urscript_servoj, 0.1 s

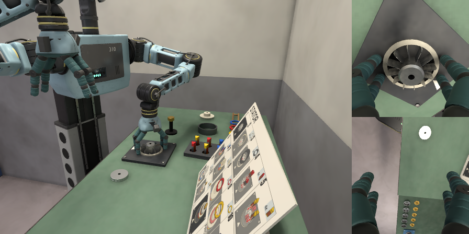R joints 107 78 -73 123 113 -115 23, 341 -305 321, 0 0 -100, 88 47 0, 112, tips 19 -66 131, 19 66 131, -19 66 131, -19 -66 131. L joints 79 20 -103 112 74 -79 151, 334 7 26, 0 0 -100, -55 -84 0, 92, tips 19 55 131, 19 -54 131, -19 -53 131, -19 54 131. Torso joints 732. Base. Camera 867 -594 451, -53 77 -35, 82 57 0
servoj([1.8654, 1.3561, -1.2764, 2.1533, 1.9691, -2.0086, 0.4064]) # right
rq_move(0) # right
set_thumb([0.019, -0.066, 0.131]) # right
set_index([0.019, 0.066, 0.131]) # right
set_middle([-0.019, 0.066, 0.131]) # right
set_ring([-0.019, -0.066, 0.131]) # right
servoj([1.3803, 0.3554, -1.7957, 1.9627, 1.2902, -1.3764, 2.6435]) # left
rq_move(45) # left
set_thumb([0.019, 0.055, 0.131]) # left
set_index([0.019, -0.054, 0.131]) # left
set_middle([-0.019, -0.053, 0.131]) # left
set_ring([-0.019, 0.054, 0.131]) # left
set_torso([0.732])
set_base([0.000, 0.000, 0.0000])

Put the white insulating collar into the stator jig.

servoj([1.8651, 1.3568, -1.2766, 2.1529, 1.9686, -2.0084, 0.4052]) # right
servoj([1.3805, 0.3545, -1.7953, 1.9617, 1.2908, -1.3766, 2.6430]) # left
rq_move(32) # left
set_thumb([0.019, 0.057, 0.131]) # left
set_index([0.019, -0.057, 0.131]) # left
set_middle([-0.019, -0.056, 0.131]) # left
set_ring([-0.019, 0.057, 0.131]) # left
set_base([0.000, 0.000, -0.0002])
